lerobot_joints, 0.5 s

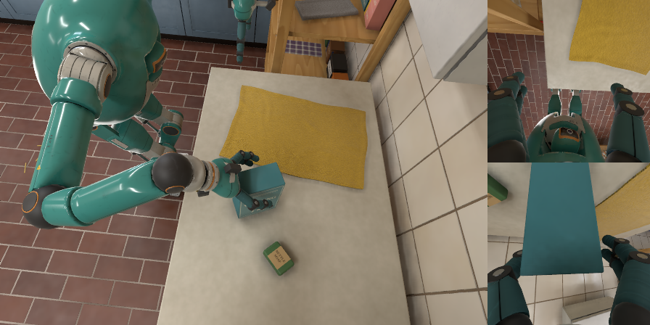R joints 9 82 41 109 -86 64 84, 523 -442 994, 70 30 -65, -39 92 0, 100, tips 0 -59 145, 12 58 146, -12 58 146. L joints 135 43 -71 94 -67 100 -6, 439 -8 1041, 0 0 -100, 0 -100 0, 126, tips 0 75 145, 12 -74 147, -12 -74 147. Torso joints 378. Camera 490 -718 1598, -1 47 -88, 99 9 4
{"right_j1.pos": 8.9, "right_j2.pos": 82.3, "right_j3.pos": 40.8, "right_j4.pos": 109.1, "right_j5.pos": -86.1, "right_j6.pos": 64.2, "right_j7.pos": 84.2, "right_grip.pos": 79, "right_thumb_x.pos": 0.0, "right_thumb_y.pos": -59.1, "right_thumb_z.pos": 145.3, "right_index_x.pos": 11.5, "right_index_y.pos": 58.1, "right_index_z.pos": 146.3, "right_middle_x.pos": -11.5, "right_middle_y.pos": 58.0, "right_middle_z.pos": 146.3, "left_j1.pos": 135.4, "left_j2.pos": 43.4, "left_j3.pos": -71.2, "left_j4.pos": 94.1, "left_j5.pos": -66.8, "left_j6.pos": 99.5, "left_j7.pos": -6.1, "left_grip.pos": 100, "left_thumb_x.pos": 0.0, "left_thumb_y.pos": 75.1, "left_thumb_z.pos": 145.4, "left_index_x.pos": 11.5, "left_index_y.pos": -74.1, "left_index_z.pos": 146.5, "left_middle_x.pos": -11.5, "left_middle_y.pos": -74.1, "left_middle_z.pos": 146.5, "t1.pos": 378.5}

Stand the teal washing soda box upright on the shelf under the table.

{"right_j1.pos": 8.8, "right_j2.pos": 82.3, "right_j3.pos": 41.0, "right_j4.pos": 109.1, "right_j5.pos": -86.1, "right_j6.pos": 64.3, "right_j7.pos": 84.3, "right_grip.pos": 66, "right_thumb_x.pos": 0.0, "right_thumb_y.pos": -53.1, "right_thumb_z.pos": 145.3, "right_index_x.pos": 11.5, "right_index_y.pos": 46.9, "right_index_z.pos": 146.3, "right_middle_x.pos": -11.5, "right_middle_y.pos": 46.9, "right_middle_z.pos": 146.3, "left_j1.pos": 135.4, "left_j2.pos": 43.4, "left_j3.pos": -71.2, "left_j4.pos": 94.1, "left_j5.pos": -66.8, "left_j6.pos": 99.5, "left_j7.pos": -6.1, "left_grip.pos": 100, "left_thumb_x.pos": 0.0, "left_thumb_y.pos": 75.1, "left_thumb_z.pos": 145.4, "left_index_x.pos": 11.5, "left_index_y.pos": -74.1, "left_index_z.pos": 146.5, "left_middle_x.pos": -11.5, "left_middle_y.pos": -74.1, "left_middle_z.pos": 146.5, "t1.pos": 378.5}
